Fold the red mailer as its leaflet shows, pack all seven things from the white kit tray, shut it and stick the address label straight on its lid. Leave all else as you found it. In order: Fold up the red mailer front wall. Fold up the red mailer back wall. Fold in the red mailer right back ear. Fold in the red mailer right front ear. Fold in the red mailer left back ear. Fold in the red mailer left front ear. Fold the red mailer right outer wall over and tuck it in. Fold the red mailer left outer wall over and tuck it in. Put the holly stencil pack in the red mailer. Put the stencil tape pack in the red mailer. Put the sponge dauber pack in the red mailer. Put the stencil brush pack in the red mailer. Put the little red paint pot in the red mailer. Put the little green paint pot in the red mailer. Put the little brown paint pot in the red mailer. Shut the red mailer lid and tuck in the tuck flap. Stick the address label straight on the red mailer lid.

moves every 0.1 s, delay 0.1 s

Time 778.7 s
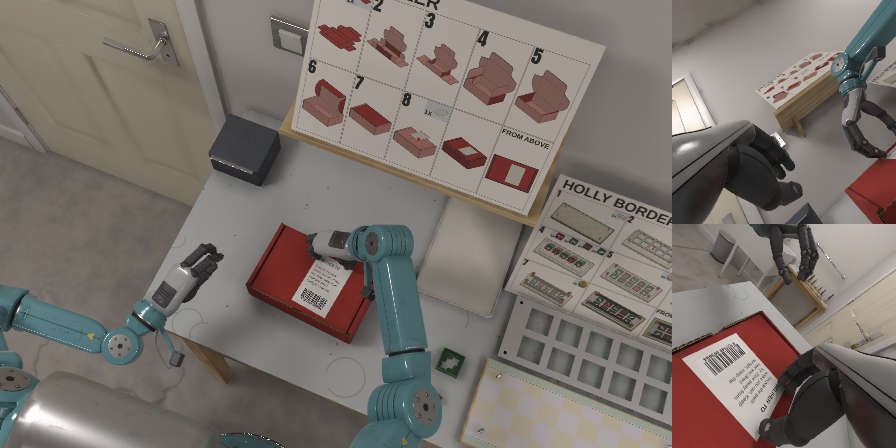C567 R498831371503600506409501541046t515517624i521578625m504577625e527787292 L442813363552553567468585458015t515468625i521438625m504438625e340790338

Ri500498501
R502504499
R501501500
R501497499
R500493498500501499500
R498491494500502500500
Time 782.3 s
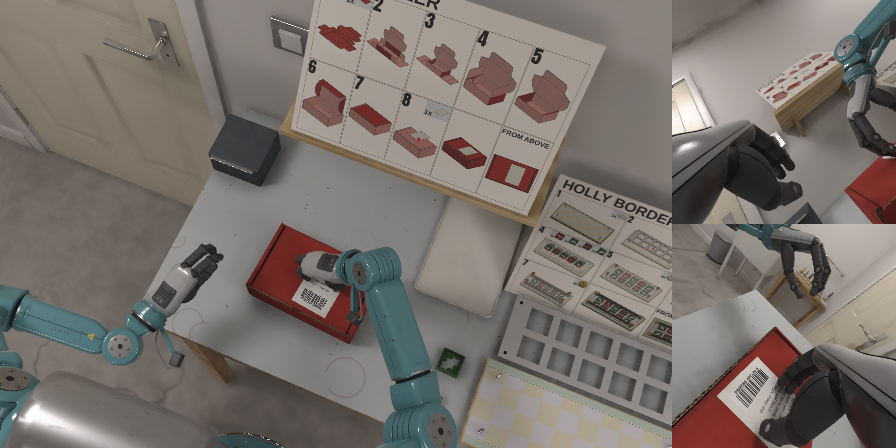C567 R493831360503600504411501545046t515517624i521577625m504577625e534792283 L442813363552553567468585458015t515468625i521438625m504438625e340790337

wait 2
R501503501
R502503501
R503504500
R503504501
R504504504
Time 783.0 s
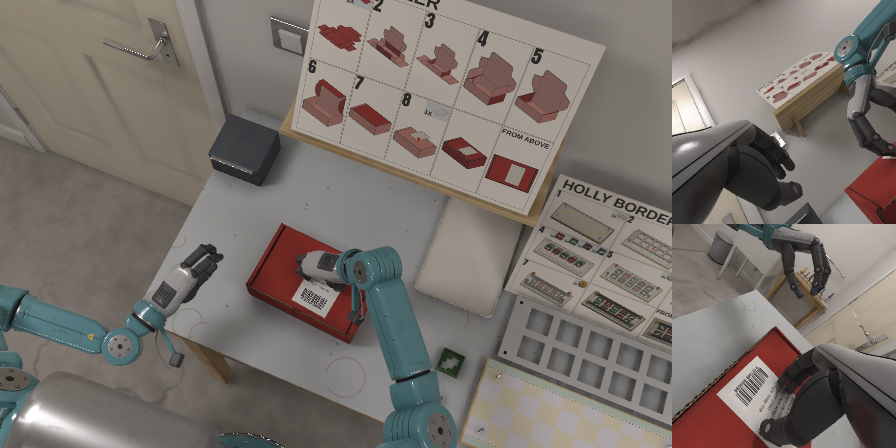C567 R493832360503600505410501544046t515517624i521578625m504577625e534792283 L442813363552553567468585458015t515468625i521438625m504438625e340790337

R506504508
R507504509i500499501
R507504509
R507504510
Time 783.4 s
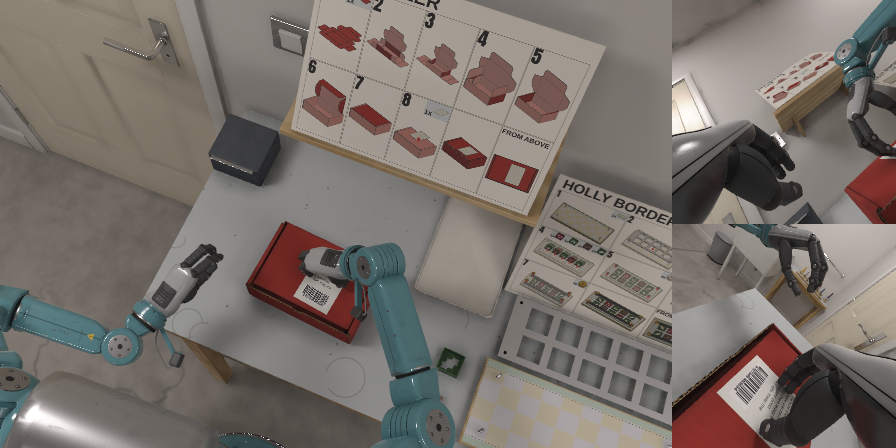C567 R495832363503600505410500544046t515517624i521579625m504577625e533791284 L442813363552553567468585458015t515468625i521438625m504438625e340790337

R507504510i499498500
R507504510
R507504510
R506504507i498499500
